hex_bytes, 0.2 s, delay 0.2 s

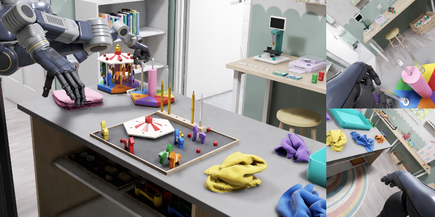R -264 431 1227, 1 100 0, 93 -1 -37, 96, tips 15 -12 123, 21 106 124, 4 106 125, -13 107 122, -28 104 102. L -94 641 2337, 5 100 8, -70 9 -71, 9, tips 18 -29 107, 18 -64 108, 6 -43 73, -10 -40 63, -22 -40 57. Base. Camera 816, 1 35 94, 100 -2 0

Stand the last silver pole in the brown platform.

8008008008008008000008008008008008008008008008008008008008008008009FC87870E7E67FF800E77800800800800800800800800800800800800800800800800800800
